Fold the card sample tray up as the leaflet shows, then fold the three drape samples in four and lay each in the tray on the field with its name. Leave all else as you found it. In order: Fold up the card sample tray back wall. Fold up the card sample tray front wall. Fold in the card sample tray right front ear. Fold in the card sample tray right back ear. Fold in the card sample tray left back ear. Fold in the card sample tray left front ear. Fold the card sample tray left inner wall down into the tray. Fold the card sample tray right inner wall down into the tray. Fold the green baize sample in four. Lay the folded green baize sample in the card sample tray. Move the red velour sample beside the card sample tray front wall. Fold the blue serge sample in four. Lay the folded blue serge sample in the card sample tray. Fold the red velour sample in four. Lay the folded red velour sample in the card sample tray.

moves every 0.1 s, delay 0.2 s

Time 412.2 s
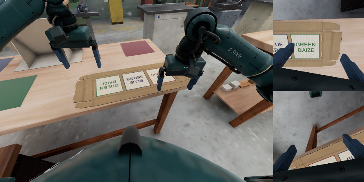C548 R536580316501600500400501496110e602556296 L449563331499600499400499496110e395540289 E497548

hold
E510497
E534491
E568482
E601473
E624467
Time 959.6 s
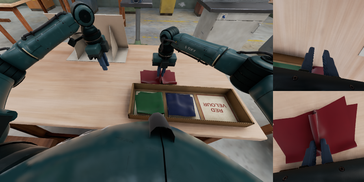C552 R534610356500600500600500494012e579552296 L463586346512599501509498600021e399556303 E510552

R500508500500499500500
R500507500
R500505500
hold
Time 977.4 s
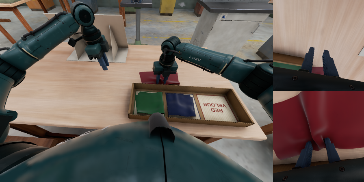C552 R535615348499600500600501505030e587556293 L463586346512599501509498600021e399556303 E510552

R500504499500500500497
hold
R501504499499500500497
hold
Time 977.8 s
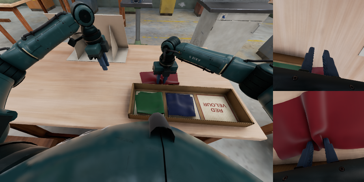C552 R535615348499600501600501505026e587556293 L463586346512599501509498600021e399556303 E510552

R500505500500500500497
R500504500500500500500
R500504499500500500497
hold
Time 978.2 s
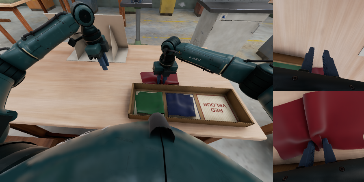C552 R535615348499600501600501505021e587556293 L463586346512599501509498600021e399556303 E510552

hold
R501505499499500500500
hold
R500504499
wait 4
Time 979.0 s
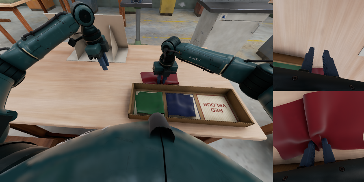C552 R535615348499600501600501505018e587556293 L463586346512599501509498600021e399556303 E510552

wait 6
R500501500500500500496
hold
R501501499499500500496
R501500499
R500500499500500500497
R500500500
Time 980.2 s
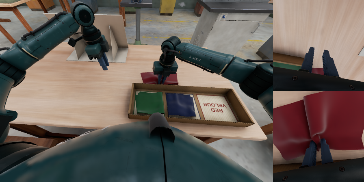C552 R535615347499600501600501505012e587555293 L463586346512599501509498600021e399556303 E510552

R500500500500500500497
hold
hold
hold
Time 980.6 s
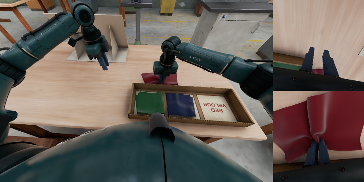C552 R535615347499600501600501505004e587555293 L463586346512599501509498600021e399556303 E510552

R500501500500500500497
hold
hold
R500501500500500500506
